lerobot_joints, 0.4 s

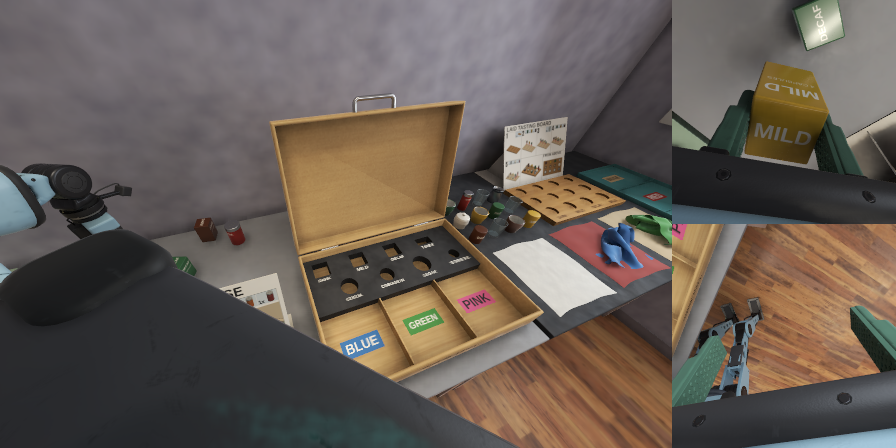R joints -14 127 26 94 124 -87 19, 409 -434 1237, 0 0 -100, 0 -100 0, 110. L joints 84 109 -92 89 95 -75 -28, 195 712 992, 0 0 -100, -12 -99 0, 49. Torso joints 516. Base. Head 26 43. Camera 88 36 1446, 66 32 -68, 43 -90 0
{"right_j1.pos": -14.3, "right_j2.pos": 127.3, "right_j3.pos": 26.1, "right_j4.pos": 93.8, "right_j5.pos": 124.1, "right_j6.pos": -87.1, "right_j7.pos": 18.6, "right_grip.pos": 100, "left_j1.pos": 84.3, "left_j2.pos": 108.9, "left_j3.pos": -92.1, "left_j4.pos": 88.6, "left_j5.pos": 94.6, "left_j6.pos": -75.3, "left_j7.pos": -28.1, "left_grip.pos": 44, "t1.pos": 516.1, "forward.pos": 0.0, "left.pos": 0.0, "turn_left.pos": 0.0, "pan.pos": 25.7, "tilt.pos": 43.1}

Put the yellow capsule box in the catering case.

{"right_j1.pos": -15.1, "right_j2.pos": 127.4, "right_j3.pos": 26.1, "right_j4.pos": 93.6, "right_j5.pos": 124.1, "right_j6.pos": -86.9, "right_j7.pos": 18.4, "right_grip.pos": 100, "left_j1.pos": 86.1, "left_j2.pos": 108.7, "left_j3.pos": -88.6, "left_j4.pos": 104.6, "left_j5.pos": 91.1, "left_j6.pos": -79.9, "left_j7.pos": -0.3, "left_grip.pos": 39, "t1.pos": 517.5, "forward.pos": 0.2, "left.pos": 0.0, "turn_left.pos": 0.0, "pan.pos": 25.7, "tilt.pos": 43.1}
